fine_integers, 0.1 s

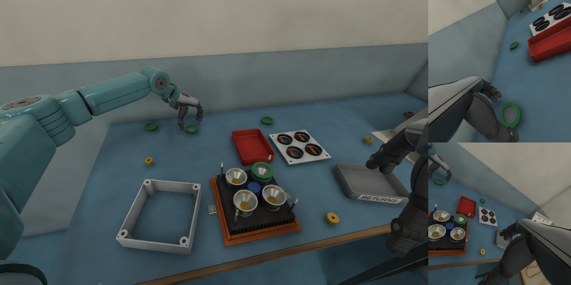R 399 -93 250, 0 0 -100, 100 0 0, 96, tips 15 -12 123, 21 106 124, 4 106 125. L 665 382 42, 0 0 -100, -96 27 0, 74, tips 15 -2 124, 21 -91 125, 4 -91 126. Base. Camera 200 39 439, 67 35 -66, 46 -89 0
39912,-9261,25046,22215,22211,3,9600,1504,-1193,12310,2121,10563,12425,405,10616,12531,66525,38190,4177,18898,-25046,2,7398,1494,-198,12435,2083,-9079,12546,362,-9113,12560,0,0,0

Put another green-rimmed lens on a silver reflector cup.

39917,-9258,25038,22215,22213,0,9600,1501,-1189,12311,2123,10560,12426,403,10614,12531,66459,38105,3915,18901,-25052,-7,7411,1502,-201,12437,2078,-9102,12544,367,-9135,12561,7,-8,0
